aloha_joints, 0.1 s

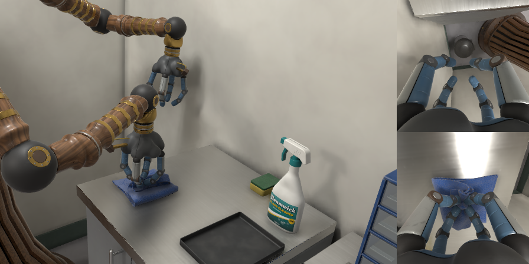R joints 35 46 -96 108 47 -98 -13, 524 -5 40, 0 0 -100, 9 100 0, 14, tips 0 -18 175, 16 0 174, 2 16 174, -15 -2 174. L joints 81 64 -94 118 71 -100 122, 519 400 169, -8 -7 -99, -9 -99 8, 52, tips 0 36 179, 36 0 179, 0 -36 179, -36 0 179. Torso joints 496. Camera 759 -1069 735, -6 90 -42, 99 10 8
[1.415, 1.120, -1.639, 2.067, 1.242, -1.742, 2.130, 0.27, 0.000, 0.036, 0.179, 0.036, 0.000, 0.179, 0.000, -0.036, 0.179, -0.036, 0.000, 0.179, 0.606, 0.810, -1.672, 1.890, 0.812, -1.719, -0.219, 0.07, 0.000, -0.018, 0.175, 0.016, 0.000, 0.174, 0.002, 0.016, 0.174, -0.015, -0.002, 0.174, 0.496]

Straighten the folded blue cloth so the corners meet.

[1.415, 1.120, -1.639, 2.067, 1.242, -1.742, 2.130, 0.27, 0.000, 0.036, 0.179, 0.036, 0.000, 0.179, 0.000, -0.036, 0.179, -0.036, 0.000, 0.179, 0.605, 0.810, -1.672, 1.889, 0.811, -1.719, -0.217, 0.10, 0.000, -0.024, 0.177, 0.023, 0.000, 0.177, 0.000, 0.023, 0.177, -0.023, 0.000, 0.177, 0.496]
